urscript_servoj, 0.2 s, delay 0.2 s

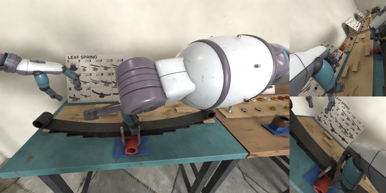R joints 140 34 -92 136 62 -90 89, 576 20 94, 7 -7 -100, 98 21 5, 7, tips 24 36 133, 27 73 136, 9 55 93. L joints -25 105 70 110 116 -45 -20, 719 298 169, 17 -20 -97, -63 73 -26, 57, tips 21 -19 153, 30 -97 155, 6 -96 155. Torso joints 280. Base. Head -4 31. Camera 268 -6 403, 85 -6 -52, -7 -100 0
servoj([2.4430, 0.5938, -1.6070, 2.3712, 1.0838, -1.5682, 1.5517]) # right
rq_move(239) # right
set_thumb([0.024, 0.036, 0.133]) # right
set_index([0.027, 0.073, 0.136]) # right
set_middle([0.009, 0.055, 0.093]) # right
servoj([-0.4293, 1.8405, 1.2285, 1.9276, 2.0241, -0.7912, -0.3518]) # left
rq_move(133) # left
set_thumb([0.021, -0.019, 0.153]) # left
set_index([0.030, -0.097, 0.155]) # left
set_middle([0.006, -0.096, 0.155]) # left
set_torso([0.280])
set_base([0.000, 0.000, 0.0000])
set_head([-0.0695, 0.5418])

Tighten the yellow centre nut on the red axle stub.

servoj([2.4433, 0.5340, -1.6059, 2.3540, 1.1134, -1.7034, 1.7370]) # right
rq_move(255) # right
set_thumb([0.025, 0.042, 0.131]) # right
set_index([0.028, 0.069, 0.133]) # right
set_middle([0.009, 0.054, 0.089]) # right
rq_move(134) # left
